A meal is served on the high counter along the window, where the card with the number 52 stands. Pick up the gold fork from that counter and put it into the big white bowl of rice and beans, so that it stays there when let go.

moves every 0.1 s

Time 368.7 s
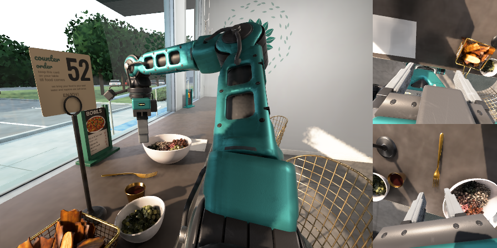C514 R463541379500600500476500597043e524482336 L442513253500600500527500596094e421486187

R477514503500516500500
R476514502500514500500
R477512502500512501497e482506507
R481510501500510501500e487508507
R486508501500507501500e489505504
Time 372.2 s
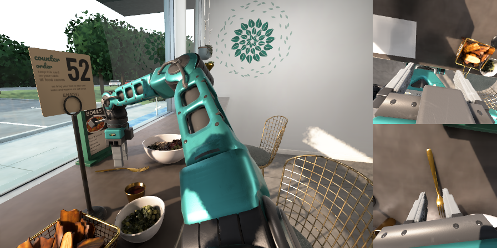C514 R442565387500600500498500600036e500493345 L442513253500600500527500596094e421486187

R493513507
R497515503
R499515501
R500513500
R499509500
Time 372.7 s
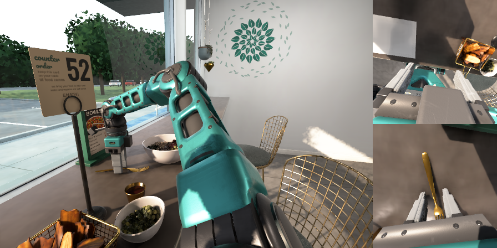C514 R439572389500600500496500600036e496497347 L442513253500600500527500596094e421486187

R500505500
R500502500
R500501500
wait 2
R500500500500500500464
hold
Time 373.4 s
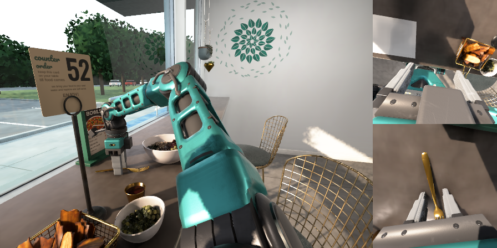C514 R439574389500600500496500600035e496498347 L442513253500600500527500596094e421486187

hold
hold
hold
hold
hold
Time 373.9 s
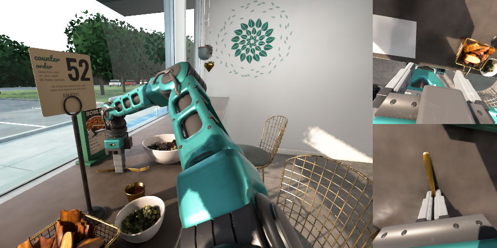C514 R439574389500600500496500600007e496498347 L442513253500600500527500596094e421486187

hold
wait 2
R499494499
R498488497
R497481496500503500500
R498476496500506500500
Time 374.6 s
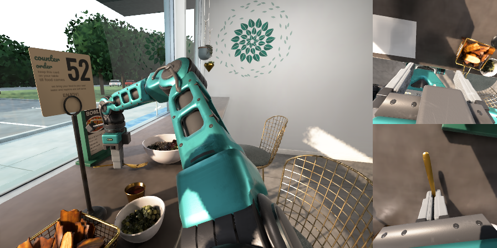C514 R439569388500600500498500600007e496495346 L442513253500600500527500596094e421486187

R499473498500509500500
R500473500500512500500
R502475502500515500500
R503477504500516500500
R505479506500516500500
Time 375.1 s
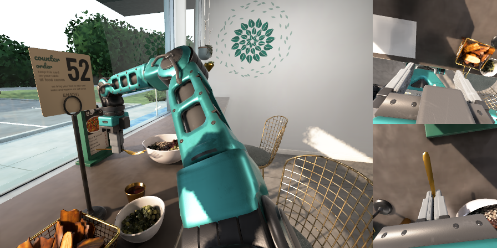C514 R439555388500600500522500598007e496490343 L442513253500600500527500596094e421486187

R507482507500516500500
R509483508500516500500
R510484510500517501500
R511486512501517501500
R511488513502516502500
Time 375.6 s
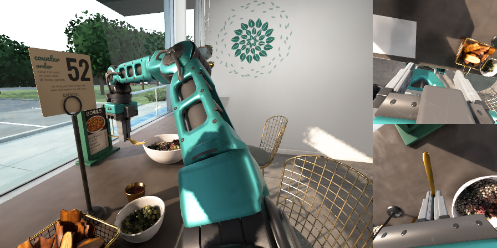C514 R445545394498600501554500584007e498488341 L442513253500600500527500596094e421486187

R513489514502516502500
R514491515502516502500
R515493516502516502500
R515495516502517502500
R517497516502517502500
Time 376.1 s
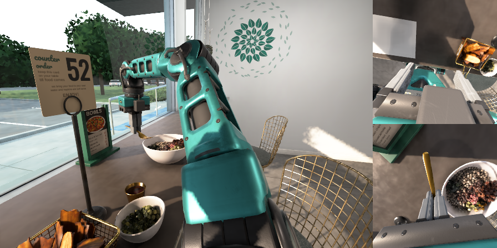C514 R452541401495600505575500566007e502488342 L442513253500600500527500596094e421486187

R518499516503516502500
R518501516503516501500
R519501515503516501500
R519503515503517501500
R520505514503517501500
